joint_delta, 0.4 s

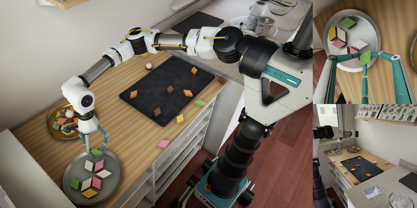R joints 51 72 -60 79 -91 71 -43, 541 -452 53, 15 17 -97, -68 -70 -23, 37, tips 0 -23 199, 22 13 199, -21 13 199. Torso joints 444. Base. Camera 699 83 915, -48 -47 -74, -70 71 0

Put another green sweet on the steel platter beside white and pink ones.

R499482477477497471493485t500508498i494493498m506495498 T498 B500500500
